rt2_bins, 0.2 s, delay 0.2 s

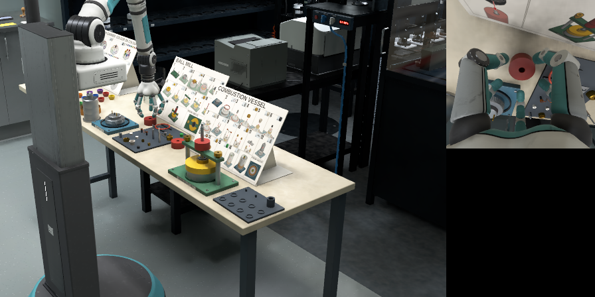R 451 219 909, 0 0 -100, -66 -75 0, 75, tips 0 -45 146, 44 -14 147, 27 37 147, -27 37 147, -43 -14 147. Base. Camera -922 -2042 1855, 57 72 -40, 78 -62 1

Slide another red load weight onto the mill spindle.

0 128 126 128 128 128 128 134 128 128 128 128 128 128 128 128 128 128 128 128 128 128 128 128 128 128
